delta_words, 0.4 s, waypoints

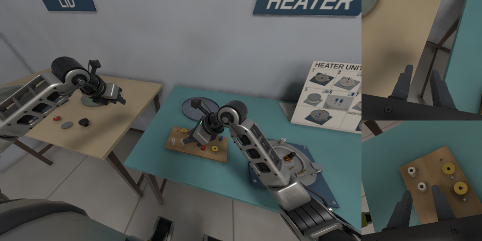R 30 379 296, -51 82 27, 48 0 88, 34. L -266 300 428, 7 82 57, 99 0 -13, 30. Base. Head 17 44. Camera 1255, 0 70 72, 100 0 0

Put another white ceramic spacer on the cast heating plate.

R left 5 down 1 ccw 1 L right 0 B500500500
